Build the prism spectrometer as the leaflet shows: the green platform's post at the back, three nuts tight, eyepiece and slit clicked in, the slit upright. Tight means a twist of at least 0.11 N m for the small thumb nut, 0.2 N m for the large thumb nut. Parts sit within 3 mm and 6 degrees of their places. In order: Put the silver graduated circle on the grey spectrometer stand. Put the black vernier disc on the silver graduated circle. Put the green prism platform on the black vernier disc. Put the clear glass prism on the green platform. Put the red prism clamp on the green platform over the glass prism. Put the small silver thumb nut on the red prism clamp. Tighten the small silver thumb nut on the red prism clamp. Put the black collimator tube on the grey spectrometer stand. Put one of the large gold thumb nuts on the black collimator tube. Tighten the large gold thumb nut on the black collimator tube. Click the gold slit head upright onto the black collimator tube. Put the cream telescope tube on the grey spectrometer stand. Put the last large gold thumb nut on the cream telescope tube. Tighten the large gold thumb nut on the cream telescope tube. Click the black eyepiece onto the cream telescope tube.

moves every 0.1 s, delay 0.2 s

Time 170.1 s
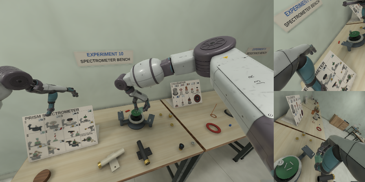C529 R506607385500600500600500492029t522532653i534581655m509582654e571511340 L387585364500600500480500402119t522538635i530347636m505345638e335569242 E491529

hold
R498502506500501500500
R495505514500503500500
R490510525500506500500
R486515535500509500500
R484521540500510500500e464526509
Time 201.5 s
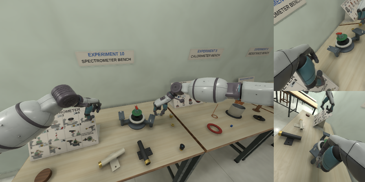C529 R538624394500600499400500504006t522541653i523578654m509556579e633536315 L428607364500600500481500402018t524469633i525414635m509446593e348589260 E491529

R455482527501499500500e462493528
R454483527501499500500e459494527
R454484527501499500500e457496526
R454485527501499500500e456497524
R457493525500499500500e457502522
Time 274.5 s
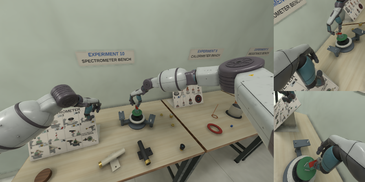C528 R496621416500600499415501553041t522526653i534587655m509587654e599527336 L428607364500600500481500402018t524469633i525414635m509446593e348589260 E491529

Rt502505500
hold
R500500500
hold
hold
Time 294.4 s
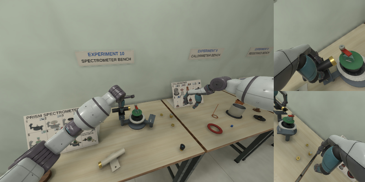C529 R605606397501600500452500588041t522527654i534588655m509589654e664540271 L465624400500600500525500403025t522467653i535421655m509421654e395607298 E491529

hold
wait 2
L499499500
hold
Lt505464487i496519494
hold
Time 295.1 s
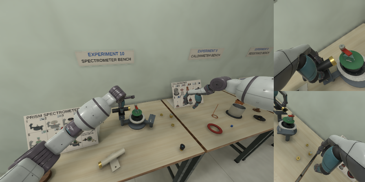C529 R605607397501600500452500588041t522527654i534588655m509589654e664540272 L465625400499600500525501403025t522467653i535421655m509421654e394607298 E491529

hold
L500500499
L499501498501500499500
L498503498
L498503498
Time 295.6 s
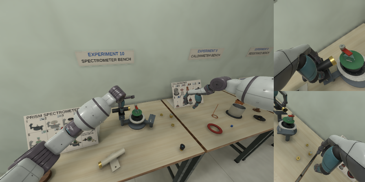C529 R605607397501600500452500588041t522527654i534588655m509589654e664540272 L465625400499600501525501403025t522467653i533421655m509421654e394608297 E491529

L500503499
L501504500
L501505500
L500505500
L500505500
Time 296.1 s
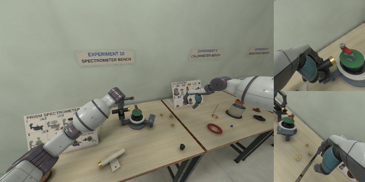C529 R605607397501600500452500588041t522527654i534588655m509589654e664540272 L465627399500600501525501403025t522467653i533421655m509421654e394609296 E491529

L500505500
L500506500
L500506500500500499500
L500504501
L499499501500500500500t502464487m499514494
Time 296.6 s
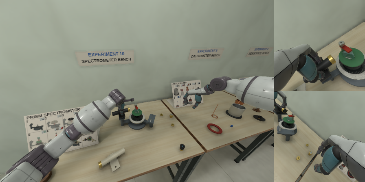C528 R605607397501600500452500588041t522527654i534588655m509589654e664540272 L465630399500600501525501403024t524467653i533423655m509423653e394611295 E491529

hold
hold
R500500500
hold
hold
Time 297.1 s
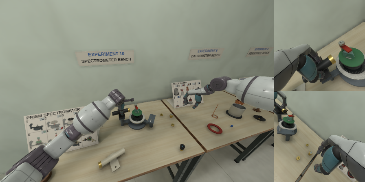C529 R605607397501600500452500588041t522527654i534588655m509589654e664540271 L465630399501600501525501403024t524467653i533422655m509423653e394611295 E491529

L499499500t501465487
L499498500
L500497500499501500500
L500498500498503501500
L500499500498503501500
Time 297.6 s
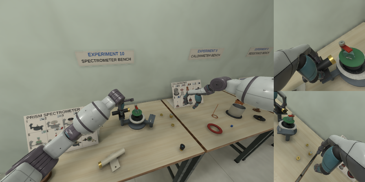C529 R605607397501600500452500588041t522527654i534588655m509589654e664540271 L464630399500600501525501403024t523467653i533423655m509422653e393610295 E491529

R500500500 L500500500498503501500
L500499501498503501500
L500499501498503501500
L501501500
L501503500500501500500
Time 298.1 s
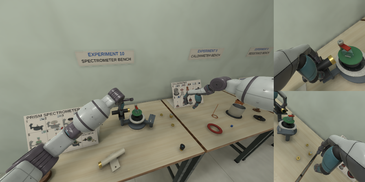C529 R605607397501600500452500588041t522527654i534588655m509589654e664540272 L464630399499600497520497402024t523466653i533423655m509422653e394609297 E491529

L500504500t501465487i499517493
L499505500
L499507500
L500500501
hold
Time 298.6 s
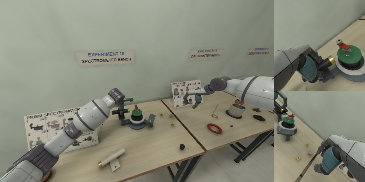C528 R605607397501600500452500588041t522527654i534588655m509589654e664540272 L464631400498600497518497402022t522465653i534423654m509422653e393609296 E491529

L500498500
L500500499t505469490i497514496
hold
hold
hold
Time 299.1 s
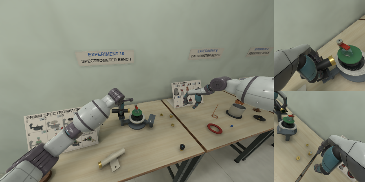C529 R605607397501600500452500588041t522527654i534588655m509589654e664540272 L464630400498600497518497402018t520462652i534425653m509423653e393609296 E491529

L500500500
L499499499499499500500t505470489i497516494m498515494
L499498499499498499500
L500499500500497499500
L501498501501497499500
L500499500500496500500
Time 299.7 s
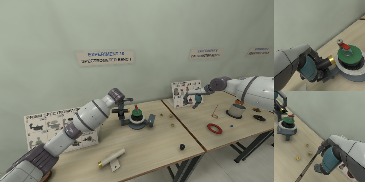C529 R605607397501600500452500588041t522527654i534588655m509589654e664540271 L464630399499600496520497402018t520462652i533424654m508423653e394609296 E491529

L500499499500496500500
L500500500501497499500
L500500500501497499500
L499500500500497499500
L500502500500498500500
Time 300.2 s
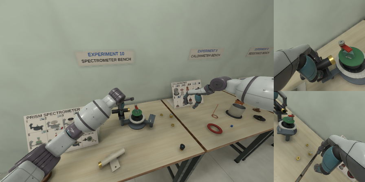C529 R605607397501600500452500588041t522527654i534588655m509589654e664540272 L464630399501600498526498404018t520462652i533424654m508423653e395610296 E491529

L500504500
L501506499
L500508499
L500500501500500500500
L500499500499500500500t505470488m500513494
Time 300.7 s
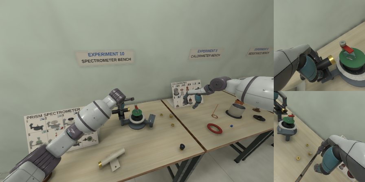C528 R605607397501600500452500588041t522527654i534588655m509589654e664540272 L464631400501600499529499404018t521462652i533424654m508424653e395611296 E491529

hold
hold
hold
hold
hold
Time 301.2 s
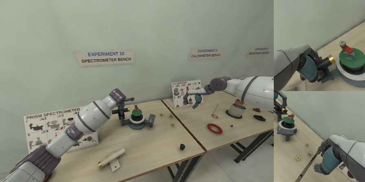C529 R605607397501600500452500588041t522527654i534588655m509589654e664540272 L465630399500600499529499404018t521462652i533424654m508424653e395611296 E491529

L500499500499500499500
L500498500
L500498499499501499500
L500498499500502499500
L500499499500503498500
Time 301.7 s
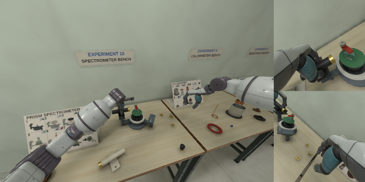C529 R605607397501600500452500588041t522527654i534588655m509589654e664540271 L465630399502600498528497404018t522462652i533424654m508424653e395611296 E491529

L499500499500503498500
L499501499
L500503500501501499500
L501505500
L500507499
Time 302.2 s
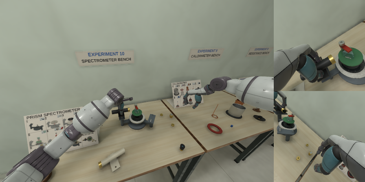C529 R605607397501600500452500588041t522527654i534588655m509589654e664540272 L465630399504600499524498403018t522462652i533424654m508424653e394612295 E491529

L500509500
L501511500
L500500500499500500500
L500499500498500500500t503469489m500511496
hold
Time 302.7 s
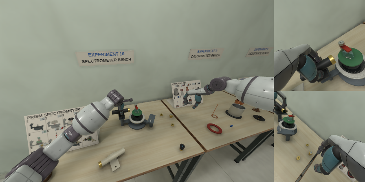C528 R605607397501600500452500588041t522527654i534588655m509589654e664540272 L465631399504600501524500403018t522463652i533424654m508425653e393612294 E491529

hold
hold
hold
L500499500498500499500
L500498500
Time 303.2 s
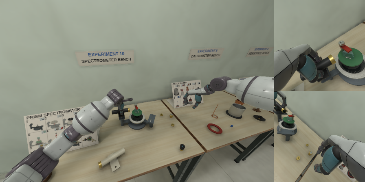C529 R605607397501600500452500588041t522527654i534588655m509589654e664540272 L465630399504600500524499403018t522462652i533424654m509424653e394612294 E491529

L501498499499501499500
L501498499500502498500
hold
hold
hold
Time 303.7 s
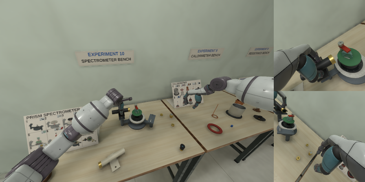C529 R605607397501600500452500588041t522527654i534588655m509589654e664540272 L465630399506600498522497403018t522462652i533424654m509424653e393612294 E491529

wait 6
L501500500501500500500
L501500500502499501500
hold
L500499499501500501500
L500499499501500501500t502471490m499513495
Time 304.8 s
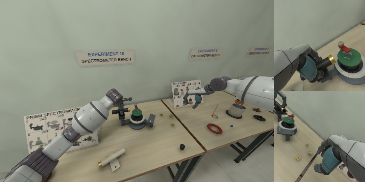C529 R605607397501600500452500588041t522527654i534588655m509589654e664540272 L465630399505600500523499403018t522462652i533424654m509424653e394612294 E491529

hold
L500500500
L500502500
L500503500
L500503500
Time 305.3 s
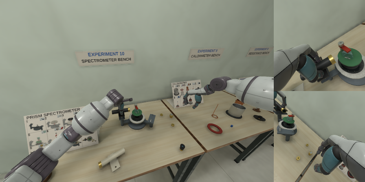C529 R605607397501600500452500588041t522527654i534588655m509589654e664540272 L465630399505600501523500403018t522462652i533424654m508424653e393613293 E491529

L500503500
L500503500
L500503500
L500503500
L500503500
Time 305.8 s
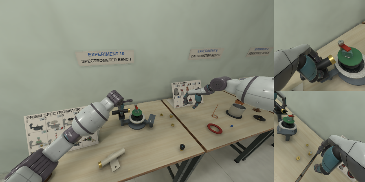C529 R605607397501600500452500588041t522527654i534588655m509589654e664540272 L465632399505600501523500403018t522462652i533424654m508424653e394613293 E491529

L500504500
L500504499
L500503499
L500503500
L500504500
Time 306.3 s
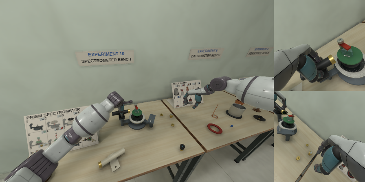C529 R605607397501600500452500588041t522527654i534588655m509589654e664540272 L465635399505600501523500403018t522462652i533424654m508424653e394614292 E491529

L500503500
L500503499
L500505499
L500499500
hold
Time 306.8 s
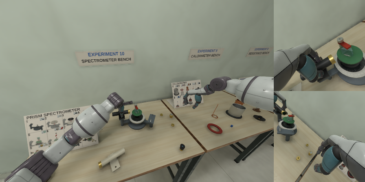C529 R605607397501600500452500588041t522527654i534588655m509589654e664540272 L465636399505600501523500403018t522462652i533424654m508424653e394615292 E491529

L500499499
hold
hold
hold
hold
L500501499
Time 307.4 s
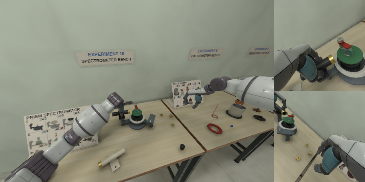C529 R605607397501600500452500588041t522527654i534588655m509589654e664540272 L465636399505600501523500403018t522462652i533424654m508424653e394615292 E491529

L500502499
L500503499
L500504499
L500504499t501472490i498517494
L500499500
hold
L500499499
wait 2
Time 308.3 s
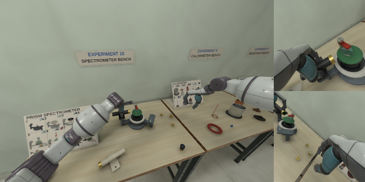C529 R605607397501600500452500588041t522527654i534588655m509589654e664540271 L465636399505600501523500403018t522462652i533424654m508424653e394615292 E491529

hold
L500500499t500481494i499512496m500509496
Lt500496499i500503499m500502499
Lt500501500i500499500m499500500
Lm499500500
Lt500502500i499500500m500499500
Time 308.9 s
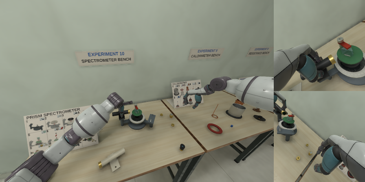C529 R605607397501600500452500588041t522527654i534588655m509589654e664540272 L465636399505600501523500403019t522462652i534422654m509422654e394615292 E491529

Li500500499
Lt500505500i500497499m500497499
Lt499511501i500492500m500491500
Lt499517501i500487500m501486500
Lt499522502i500487501m501487501
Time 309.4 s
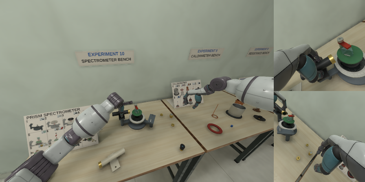C529 R605607397501600500452500588041t522527654i534588655m509589654e664540272 L465636399505600501523500403025t522463651i533417654m508418653e394615292 E491529

Lt499524502i500493501m500493501
L501502498500500500500t499525502i500498500
L501503497t498526502
Lt498527501
Lt498529501m501499500
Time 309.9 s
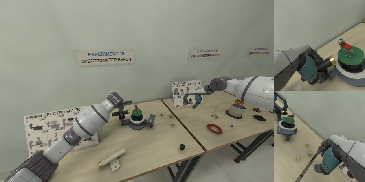C529 R605607397501600500452500588041t522527654i534588655m509589654e664540271 L464635400505600502524501403043t523470652i533406654m508406655e394615292 E491529

Lt497530501
Lt497531501
Lt499509500
Lt501486500
Lt501481500m500499500
Lt501485500
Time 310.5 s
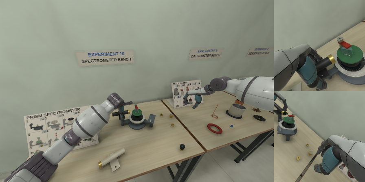C528 R605607397501600500452500588041t522527654i534588655m509589654e664540272 L465636399505600501524500403070t520496653i533406654m509406654e394615292 E491529

hold
Ri500501500
Rt499494501i498508502m500492496
Rt499481502i495522503m498475479
Rt499469500i494533500m499470460
